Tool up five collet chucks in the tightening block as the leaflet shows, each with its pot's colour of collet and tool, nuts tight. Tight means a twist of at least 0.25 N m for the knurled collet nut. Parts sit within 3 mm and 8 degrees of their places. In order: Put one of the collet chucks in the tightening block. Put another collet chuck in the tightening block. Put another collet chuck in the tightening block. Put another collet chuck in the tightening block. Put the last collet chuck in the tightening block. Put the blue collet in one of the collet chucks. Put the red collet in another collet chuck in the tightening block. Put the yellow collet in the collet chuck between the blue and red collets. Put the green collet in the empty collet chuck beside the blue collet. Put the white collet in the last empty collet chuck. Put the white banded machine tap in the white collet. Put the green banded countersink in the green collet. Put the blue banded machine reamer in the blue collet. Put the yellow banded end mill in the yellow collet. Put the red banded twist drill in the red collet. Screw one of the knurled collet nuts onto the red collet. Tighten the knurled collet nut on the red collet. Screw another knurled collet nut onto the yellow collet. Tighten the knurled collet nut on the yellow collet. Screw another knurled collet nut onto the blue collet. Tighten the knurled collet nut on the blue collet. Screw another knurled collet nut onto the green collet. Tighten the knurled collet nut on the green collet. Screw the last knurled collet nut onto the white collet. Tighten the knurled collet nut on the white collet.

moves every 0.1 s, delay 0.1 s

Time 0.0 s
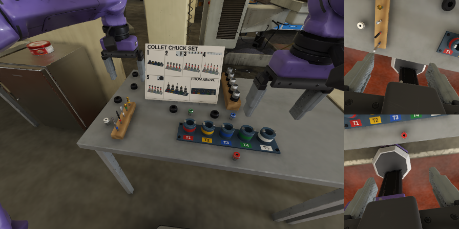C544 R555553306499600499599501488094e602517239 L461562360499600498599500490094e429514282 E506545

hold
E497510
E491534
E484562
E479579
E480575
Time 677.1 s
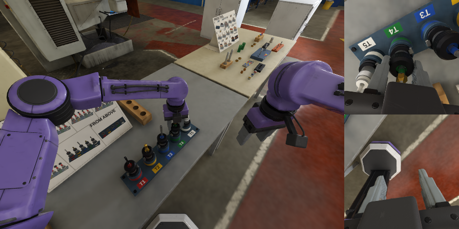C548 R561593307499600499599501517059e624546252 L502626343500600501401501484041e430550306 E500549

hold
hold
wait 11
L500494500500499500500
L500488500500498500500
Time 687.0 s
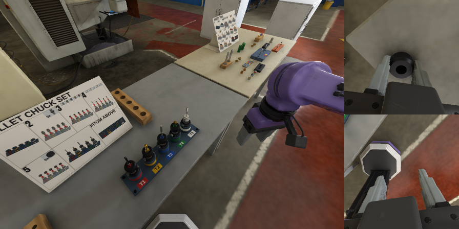C548 R561593307499600499599501517059e624547252 L302650303499600498600501503040e363575248 E500549

L502477498
L503469498
L505463496
L511458490500500499500
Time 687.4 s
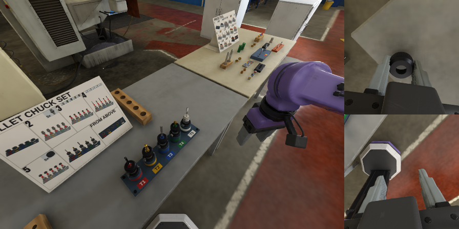C548 R561593307499600499599501517059e624547252 L302645302499600498600501503040e363575245 E500549

L519457481
L528461469
L536466460e509532444
L540470453
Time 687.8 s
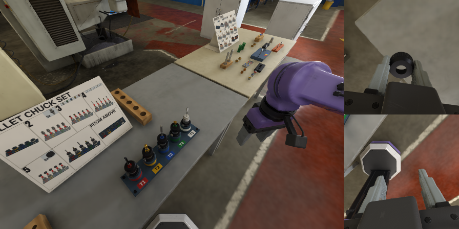C548 R561593307499600499599501517059e624547252 L307632298500600499600500503040e363579234 E500549

L542472451
L544473452
L546474455
L551477461
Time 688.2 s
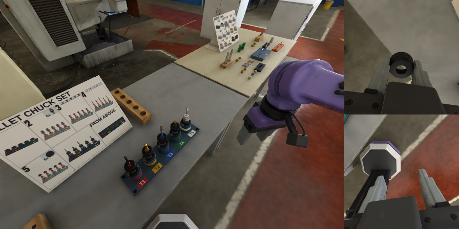C548 R561592307500600499599501517059e624546252 L319622284499600499600501503040e367587216 E500549

L556479468499500499500
L562482478e521491460
L565484486e519489466
L568486493e517487472
